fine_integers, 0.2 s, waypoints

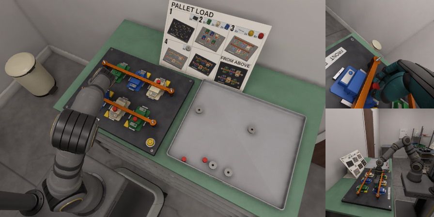R 428 200 69, 0 0 -100, 20 98 0, 11, tips 12 27 104, 20 50 106, 4 51 105. Base. Camera 162 -325 869, 36 26 -90, 47 -88 -7
42828,20007,6858,3080,31217,33,1125,1180,2706,10438,2049,5036,10566,439,5146,10474,0,0,0

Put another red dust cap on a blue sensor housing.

42824,20040,6197,3079,31214,21,0,1284,3993,10046,1876,4336,10323,523,4583,10299,1,13,0
